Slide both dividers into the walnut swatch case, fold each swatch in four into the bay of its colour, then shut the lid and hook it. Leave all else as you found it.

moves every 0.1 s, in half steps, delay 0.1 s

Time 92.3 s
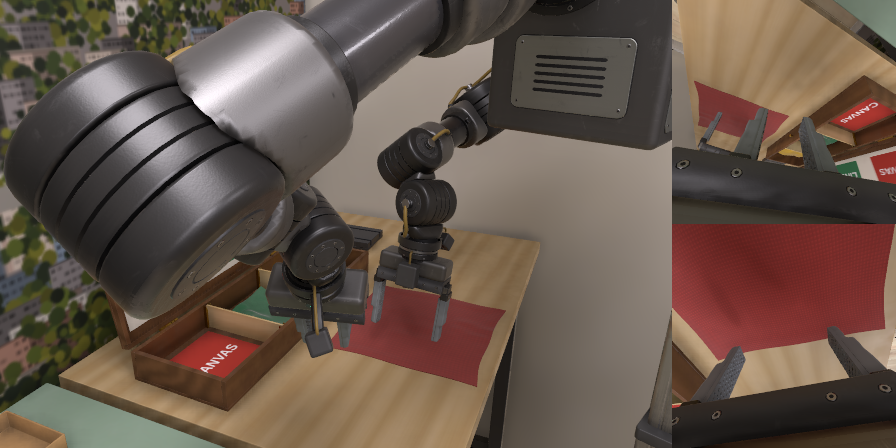C520 R531624463484598490587509452082e572545522 L500601416507587548402496521038e480527322

R574492582506512513460e580500581 L565532594494520514500
R577496586505512511468e588496580 L565532595494520514500
R575498584504512507500e588492574 L563532594491522513500
R574498581505510503500 L564532592490522509500
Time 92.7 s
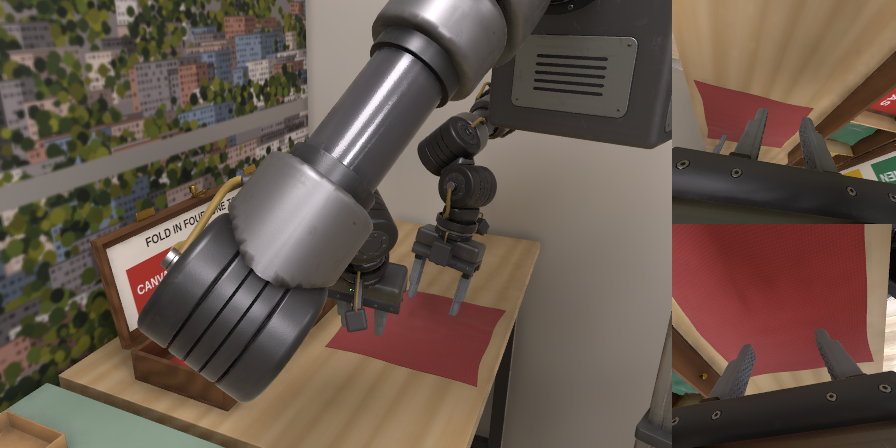C520 R546622480476597496582518445063e589545539 L513608435505590544407488535038e483552347

R574498581505510496500 L562530592489522505500e475548686
R575498584504510491500 L564532592487522504500e467518699
R575500586504512484500 L562534590484524503500e469492701
R577502586504512478500 L564534590483524499500e483478692
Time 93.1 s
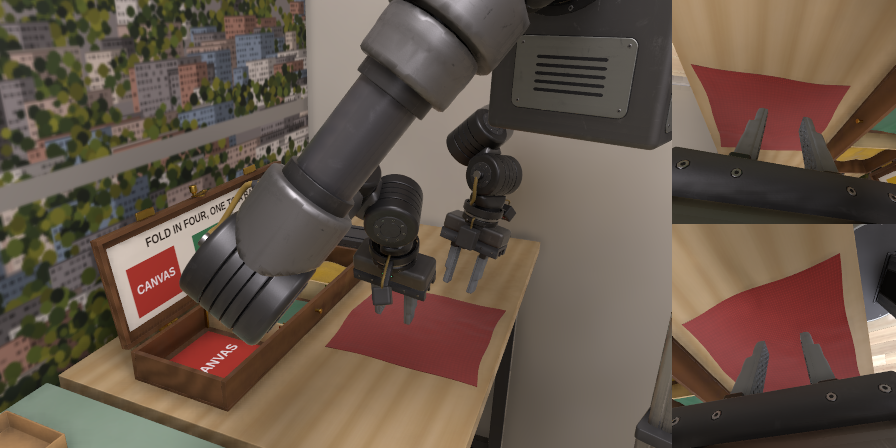C520 R560622497481598500578515439038e604540550 L526614454508593535414488550038e478559385

R577500584505512474500 L564532590482526495500e498466680
R576500582504512472500e513448538 L563530586482526495500e512462663
R567500572505510474500e501446533 L553524574484522496500e527470628
R550500558504508478500e491450526 L542518557488516495500e534486586
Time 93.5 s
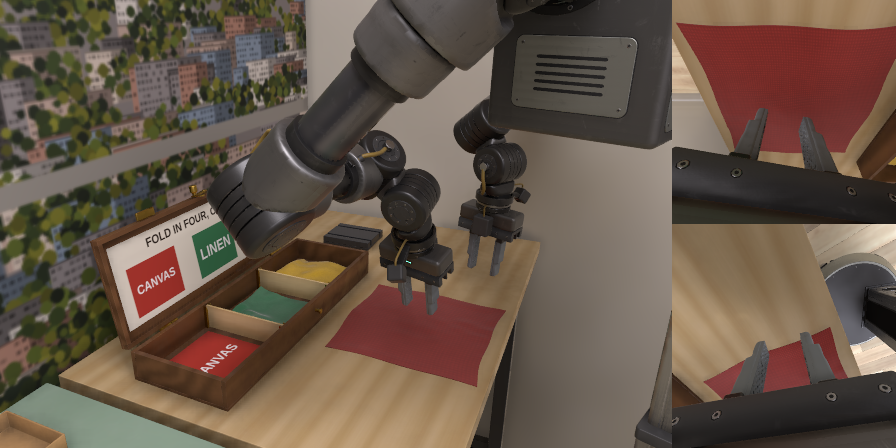C520 R575622513499600504575503434038e609531557 L538621472515596522424497565038e480552417

R528498531e489468514 L524510533
Re495488506 L509504510499504498500
R502498499501500498500
hold
